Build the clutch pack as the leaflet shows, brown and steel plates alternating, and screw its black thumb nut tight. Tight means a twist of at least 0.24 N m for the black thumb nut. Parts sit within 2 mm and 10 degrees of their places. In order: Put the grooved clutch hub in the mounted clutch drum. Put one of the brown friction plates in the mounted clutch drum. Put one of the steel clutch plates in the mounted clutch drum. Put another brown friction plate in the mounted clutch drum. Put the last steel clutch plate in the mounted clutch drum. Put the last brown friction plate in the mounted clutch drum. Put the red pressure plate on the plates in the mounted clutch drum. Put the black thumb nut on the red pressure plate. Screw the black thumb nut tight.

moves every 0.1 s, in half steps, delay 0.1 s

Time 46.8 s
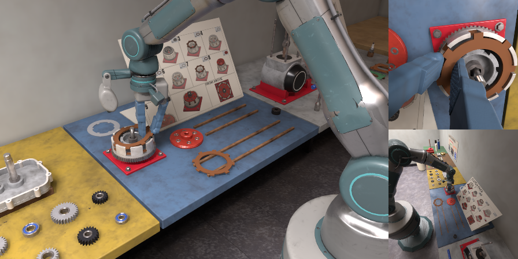C532 R468629454496600498405496468015e537516408

hold
hold
R501498498500500500514
R501498498500500500510
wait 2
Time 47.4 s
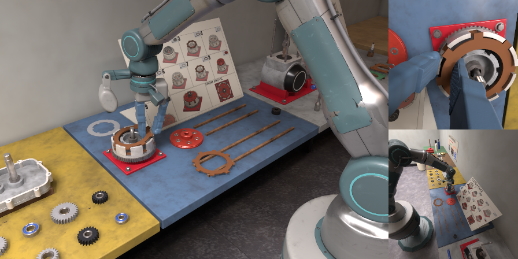C532 R468630454497600498405496468028e537516408

R498498499
R493498496
R488496495
R488492495
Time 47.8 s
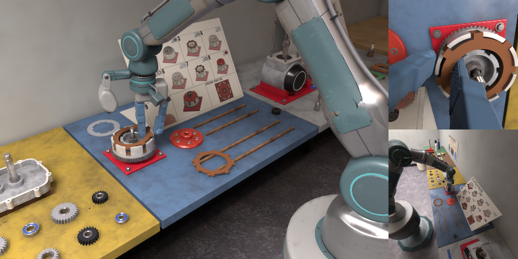C532 R468630454497600498405497468025e537516408

R495484496
R504468498
R504456498
R504454498
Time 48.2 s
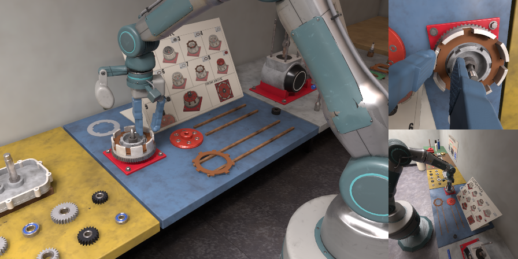C532 R466626453497600499405496468025e537515407

R503464500
R503480500
hold
hold
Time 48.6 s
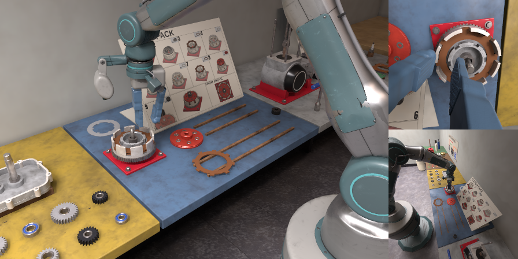C532 R467620453497600498405496468025e539513405

R488494480500506500529
R475490458499514502500
R458486434499534502500
R453486422500556503500
